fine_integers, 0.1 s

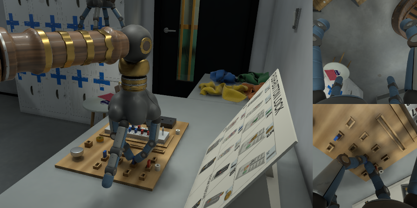R 752 -176 42, 0 0 -100, 97 -25 0, 3, tips 0 -10 179, 139 0 163, 0 12 179, -142 0 161. L 489 542 284, 0 0 -100, 0 -100 0, 195, tips 0 110 179, 110 0 179, 0 -110 179, -110 0 179. Camera 839 -767 402, -5 94 -34, 100 7 3
75185,-17621,4221,-24843,-19208,31,255,0,-1037,17865,13873,-13,16283,-5,1178,17899,-14189,-12,16133,48926,54250,28410,-31404,1,33,19540,0,10978,17881,10987,0,17877,-1,-10987,17877,-10986,0,17877

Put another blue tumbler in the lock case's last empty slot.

75175,-16897,6189,-24845,-19214,20,0,0,-890,17817,13883,-12,16272,-6,919,17736,-14214,-12,16123,48931,54250,28411,-31408,4,21,19540,0,10979,17881,10987,0,17877,-1,-10987,17877,-10987,0,17877
